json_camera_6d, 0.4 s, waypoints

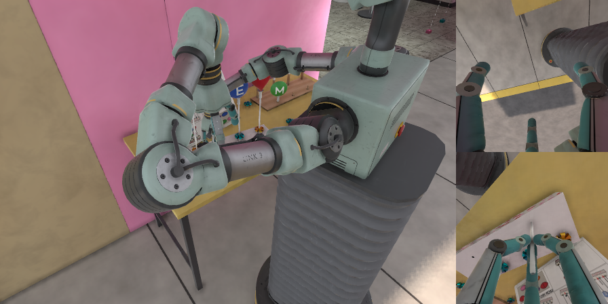R -62 -36 1326, 2 74 67, -82 -37 44, 6, tips 0 -11 147, 9 6 147, -10 6 147. L -37 -36 712, 4 75 66, 65 -52 55, 142, tips 0 82 147, 71 -41 147, -71 -41 147. Base. Camera 988, -4 -75 -66
{"right": {"position": [-0.062, -0.036, 1.326], "rotation": [-0.573, 0.560, -0.598, -0.819, -0.371, 0.438], "gripper": 0.006, "thumb": [0.000, -0.011, 0.147], "index": [0.009, 0.006, 0.147], "middle": [-0.010, 0.006, 0.147]}, "left": {"position": [-0.037, -0.036, 0.712], "rotation": [-0.755, -0.412, 0.510, 0.655, -0.517, 0.552], "gripper": 0.142, "thumb": [0.000, 0.082, 0.147], "index": [0.071, -0.041, 0.147], "middle": [-0.071, -0.041, 0.147]}, "base": [0.000, 0.000, 0.000]}

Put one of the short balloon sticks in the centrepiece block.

{"right": {"position": [-0.063, -0.043, 1.320], "rotation": [-0.573, 0.560, -0.598, -0.819, -0.370, 0.438], "gripper": 0.000, "thumb": [0.000, -0.006, 0.144], "index": [0.003, 0.002, 0.144], "middle": [-0.004, 0.002, 0.144]}, "left": {"position": [-0.037, -0.036, 0.712], "rotation": [-0.755, -0.412, 0.510, 0.655, -0.516, 0.553], "gripper": 0.142, "thumb": [0.000, 0.082, 0.147], "index": [0.071, -0.041, 0.147], "middle": [-0.071, -0.041, 0.147]}, "base": [0.000, 0.000, 0.000]}
